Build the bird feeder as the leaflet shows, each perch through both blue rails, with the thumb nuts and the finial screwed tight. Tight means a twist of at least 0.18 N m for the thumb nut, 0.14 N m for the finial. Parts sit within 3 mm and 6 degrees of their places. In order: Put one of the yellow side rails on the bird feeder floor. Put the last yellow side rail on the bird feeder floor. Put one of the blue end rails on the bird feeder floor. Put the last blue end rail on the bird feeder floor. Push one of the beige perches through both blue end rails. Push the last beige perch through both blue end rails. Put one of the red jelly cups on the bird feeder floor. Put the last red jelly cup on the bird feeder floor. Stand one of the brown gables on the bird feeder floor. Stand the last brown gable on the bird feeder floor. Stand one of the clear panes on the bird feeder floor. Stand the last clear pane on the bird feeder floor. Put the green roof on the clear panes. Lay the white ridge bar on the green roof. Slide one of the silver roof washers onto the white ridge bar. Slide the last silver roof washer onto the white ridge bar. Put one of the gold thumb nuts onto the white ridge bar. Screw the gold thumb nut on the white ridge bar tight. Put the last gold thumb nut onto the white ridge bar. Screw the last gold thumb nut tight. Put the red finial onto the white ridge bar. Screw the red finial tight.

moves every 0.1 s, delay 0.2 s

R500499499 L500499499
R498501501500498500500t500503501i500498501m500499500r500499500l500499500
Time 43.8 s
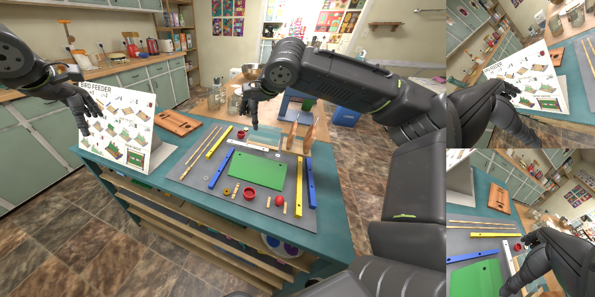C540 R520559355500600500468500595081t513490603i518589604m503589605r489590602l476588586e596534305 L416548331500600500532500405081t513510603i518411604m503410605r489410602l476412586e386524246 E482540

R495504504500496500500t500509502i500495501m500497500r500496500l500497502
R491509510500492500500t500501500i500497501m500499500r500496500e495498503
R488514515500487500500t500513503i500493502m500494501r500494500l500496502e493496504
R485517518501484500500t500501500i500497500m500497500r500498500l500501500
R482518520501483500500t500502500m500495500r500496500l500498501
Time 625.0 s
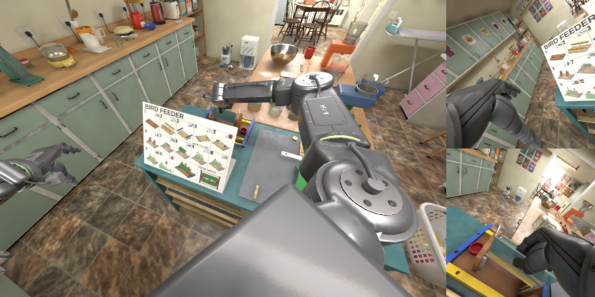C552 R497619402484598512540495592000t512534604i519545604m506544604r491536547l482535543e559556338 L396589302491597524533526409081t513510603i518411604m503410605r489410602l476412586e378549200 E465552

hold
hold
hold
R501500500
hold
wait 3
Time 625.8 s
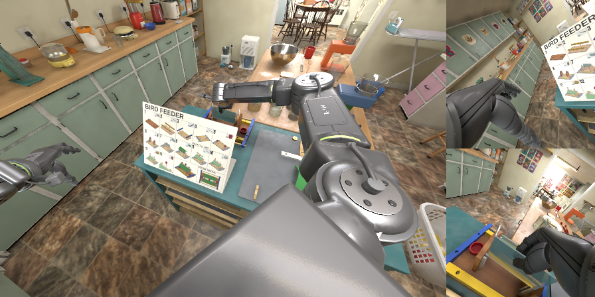C552 R497619402484598512539495592000t512534604i519545604m506544604r491536547l482535543e559556338 L396589302491597524533526409081t513510603i518411604m503410605r489410602l476412586e378549200 E465552

R501499498500499500500
hold
R500499499
hold
Ri500493498
hold
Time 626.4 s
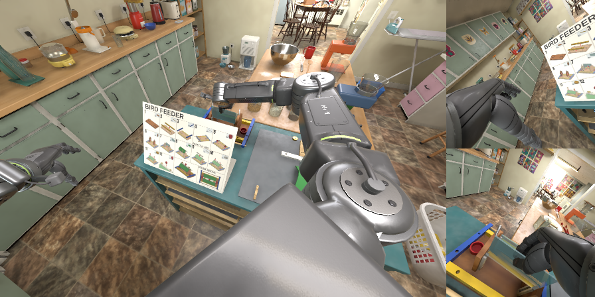C552 R498619402484598511538495592000t512534604i519545604m506544604r491536547l482535543e559556337 L396589302491597524533526409081t513510603i518411604m503410605r489410602l476412586e378549200 E465552

hold
hold
R501499499500499500500
hold
hold
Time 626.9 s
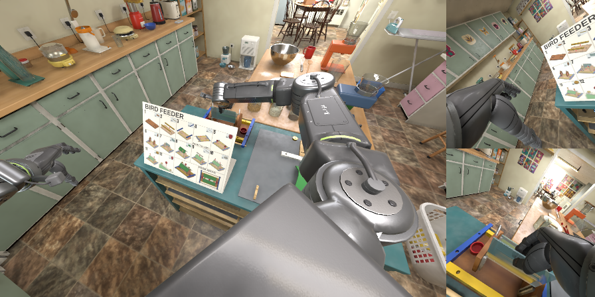C552 R497619402484598511538496592000t512534604i521544605m506545604r491536547l482535543e559556337 L396589302491597524533526409081t513510603i518411604m503410605r489410602l476412586e378549200 E465552

R500498499501499500500
hold
hold
hold
hold
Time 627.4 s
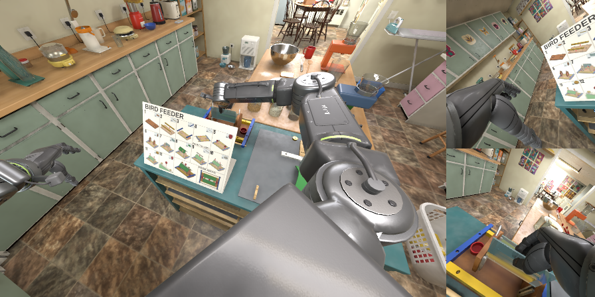C552 R497619402484598512537495593000t512534604i521544605m506545604r491536547l482535543e560556337 L396589302491597524533526409081t513510603i518411604m503410605r489410602l476412586e378549200 E465552

hold
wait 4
R501500498t502516494
R500500498499500500500
hold
R499500499500500499500
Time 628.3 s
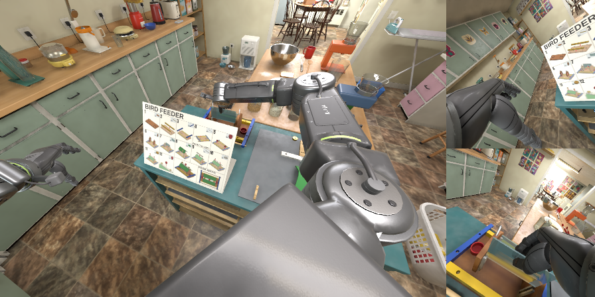C552 R497619402484598512537495593000t512534604i521544605m506545604r491536547l482535543e560556337 L396589302491597524533526409081t513510603i518411604m503410605r489410602l476412586e378549200 E465552

R499500499500500499500
R500499499
hold
R500498499500501500500
hold
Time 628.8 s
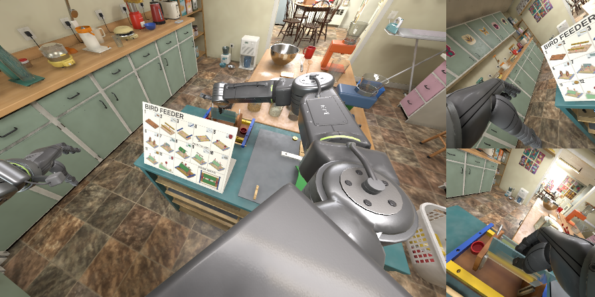C552 R497619402485598511537495593000t513534604i521545605m506545604r491536547l482535543e559556338 L396589302491597524533526409081t513510603i518411604m503410605r489410602l476412586e378549200 E465552

hold
R500500499500501500500
Re496497501
R500499498500501500500
hold
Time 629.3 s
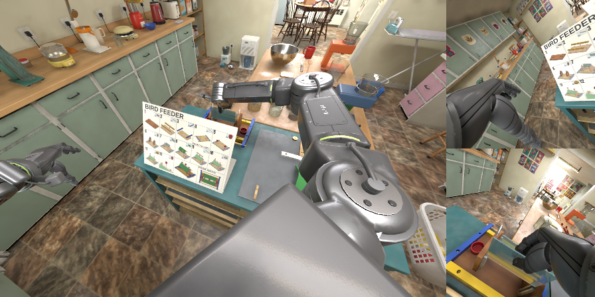C552 R497619402485598511538495592000t513534604i521545605m506545604r491536547l482535543e558556338 L396589302491597524533526409081t513510603i518411604m503410605r489410602l476412586e378549200 E465552

R500499498500501500500t503515494i497493497
hold
hold
hold
hold
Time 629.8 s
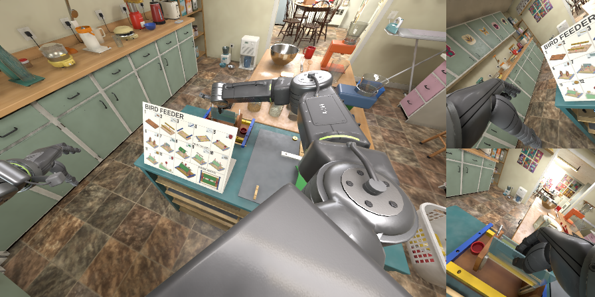C552 R497619401485598511539496592000t513534604i519545605m506545604r491536547l482535543e558555338 L396589302491597524533526409081t513510603i518411604m503410605r489410602l476412586e378549200 E465552

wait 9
R501500499
hold
hold
R501500499501499501500
hold
hold
